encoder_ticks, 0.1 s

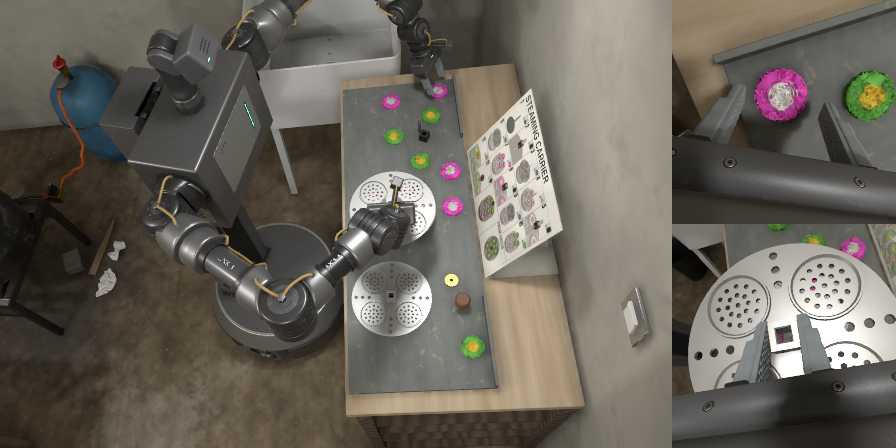R joints 97 29 -96 97 -47 30 -114, 518 -29 239, -18 68 -71, 97 26 0, 26. L joints 99 71 -125 94 -43 -2 -81, 525 533 55, 35 -8 -93, -23 -97 0, 72. Torso joints 731. Camera 744 -729 1506, -24 43 -87, 96 26 -14
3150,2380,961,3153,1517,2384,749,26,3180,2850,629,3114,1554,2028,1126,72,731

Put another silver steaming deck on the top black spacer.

3142,2301,975,3130,1524,2352,788,18,3180,2850,629,3114,1554,2028,1126,72,731
